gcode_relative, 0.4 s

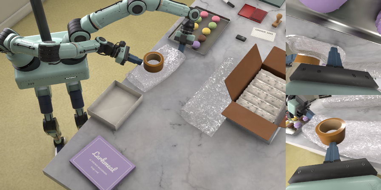R 130 453 936, 30 85 -43, 94 -33 0, 0. L 125 666 932, 51 -38 -77, 59 80 0, 0. Camera 1448 194 2392, -60 13 -79, 20 98 0

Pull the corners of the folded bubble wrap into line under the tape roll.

T1 G91 G1 X1.4 Y-4.1 Z1.1
